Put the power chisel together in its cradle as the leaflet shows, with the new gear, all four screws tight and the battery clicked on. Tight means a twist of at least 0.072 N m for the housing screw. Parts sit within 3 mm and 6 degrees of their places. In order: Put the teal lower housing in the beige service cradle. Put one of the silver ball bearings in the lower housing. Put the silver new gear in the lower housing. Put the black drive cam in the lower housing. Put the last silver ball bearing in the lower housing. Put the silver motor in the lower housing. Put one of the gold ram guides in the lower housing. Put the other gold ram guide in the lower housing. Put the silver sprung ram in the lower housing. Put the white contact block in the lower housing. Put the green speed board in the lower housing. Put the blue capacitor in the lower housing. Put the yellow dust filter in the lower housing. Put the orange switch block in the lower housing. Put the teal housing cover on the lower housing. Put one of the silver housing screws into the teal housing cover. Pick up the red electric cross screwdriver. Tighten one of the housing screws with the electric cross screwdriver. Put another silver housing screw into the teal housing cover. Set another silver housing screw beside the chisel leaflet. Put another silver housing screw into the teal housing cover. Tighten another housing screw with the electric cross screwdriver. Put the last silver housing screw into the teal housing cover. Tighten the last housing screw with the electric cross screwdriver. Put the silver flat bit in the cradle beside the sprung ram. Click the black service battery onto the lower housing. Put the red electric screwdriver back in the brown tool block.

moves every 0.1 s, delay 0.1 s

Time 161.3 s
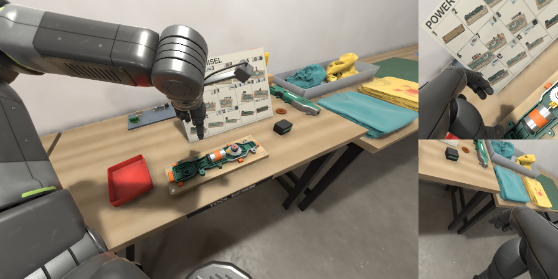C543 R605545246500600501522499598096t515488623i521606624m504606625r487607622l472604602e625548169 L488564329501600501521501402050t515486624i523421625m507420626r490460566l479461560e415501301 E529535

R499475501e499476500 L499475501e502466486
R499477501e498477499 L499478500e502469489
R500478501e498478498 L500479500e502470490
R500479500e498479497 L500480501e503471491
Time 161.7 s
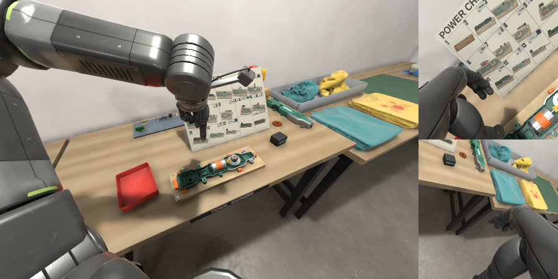C541 R608546251500600501522498598096t515488623i521606624m504606625r487607622l472604602e627549174 L491565334501600501521501402050t515486624i523421625m507420626r490460566l479461560e419499301 E529535

R499479500e498478498 L500479501e502471491
R499479501e499479499 L499479501e502472492
R499477501e499478500 L499478501e502472492
R500479501e499478499 L499479501e502473493
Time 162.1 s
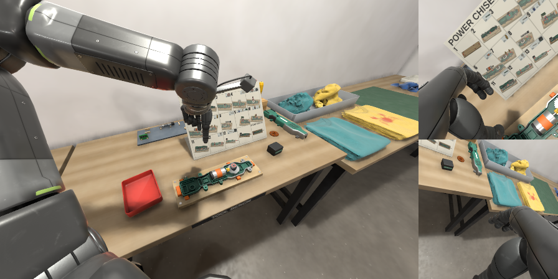C539 R610548255500600501522498598096t515488623i521606624m504606625r487607622l472604602e628551177 L493566339501600501521501402050t515486624i523421625m507420626r490460566l479461560e422497302 E529535

R500479501e499479500 L500480500e503473493
R499479501e499479500 L500480501e503473493
R499479501e499479501 L500479501e502474494
R499478502e500479501 L499478501e502474494
